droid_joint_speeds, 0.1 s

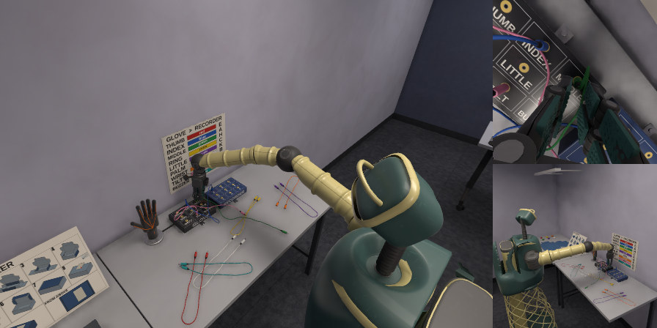R joints 99 11 50 48 -55 -65 -6, 1017 -103 85, 6 5 -100, 54 -84 -1, 19. Torso joints 655. Base. Camera -9 565 1152, 58 -58 -58, -70 -72 3

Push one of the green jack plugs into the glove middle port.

[-0.01, -0.04, -0.01, -0.07, 0.00, -0.05, -0.03, 0.83, 0.000, 0.000, 0.000, 0.00]
